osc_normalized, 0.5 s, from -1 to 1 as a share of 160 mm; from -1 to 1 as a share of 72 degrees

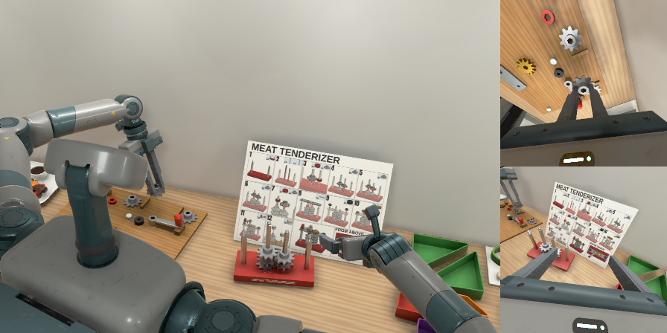R 608 -272 228, 65 53 -54, 63 -78 0, 128. L 655 362 111, -3 -34 -94, 99 -11 1, 25. Base. Camera -460 -565 1169, 73 39 -57, 49 -87 2

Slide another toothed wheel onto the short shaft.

[0.000, 0.000, 0.000, 0.000, 0.000, 0.000, -1.00, -0.042, -0.441, 0.280, 0.000, 0.003, -0.212, 0.99, 0.000, 0.000, 0.000]
